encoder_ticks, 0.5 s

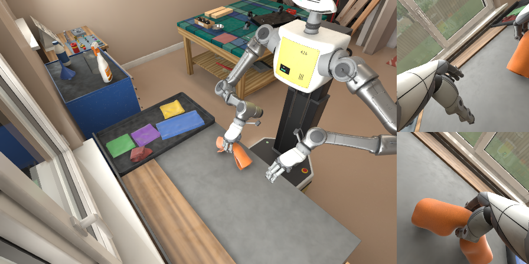R joints 38 18 -61 110 9 -92 67, 563 31 88, 0 0 -100, 99 15 0, 22, tips 15 30 134, 25 68 136, 6 68 135, -11 63 132. L joints 15 71 -43 134 16 -58 65, 538 307 152, 17 -2 -98, -97 16 -17, 98, tips 9 6 134, 25 -109 135, 7 -108 135, -11 -109 131. Torso joints 764. Base. Camera 1135 614 1061, -37 -59 -72, -81 59 -7
2485,2251,1348,3297,2145,999,2811,22,15,30,134,25,68,136,6,68,135,-11,63,132,2223,2858,1564,3572,2235,1392,2784,98,9,6,134,25,-109,135,7,-108,135,-11,-109,131,764,0,0,2048

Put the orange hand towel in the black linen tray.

2504,2270,1358,3320,2183,1001,2785,2,16,40,132,24,63,135,6,66,135,-11,62,132,2223,2858,1564,3573,2236,1391,2785,99,10,6,134,25,-109,136,7,-108,135,-11,-110,131,763,0,0,2048
